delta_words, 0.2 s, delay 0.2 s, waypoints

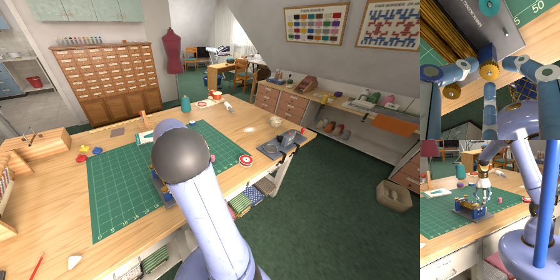R -145 579 465, 0 100 0, 87 0 -49, 36, tips 0 -25 147, 23 13 146, -23 13 147. Camera 689, 0 60 80, 100 0 0

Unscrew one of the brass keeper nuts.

R up 1 tipaway 0 close 7t500505500i496498500m504498500
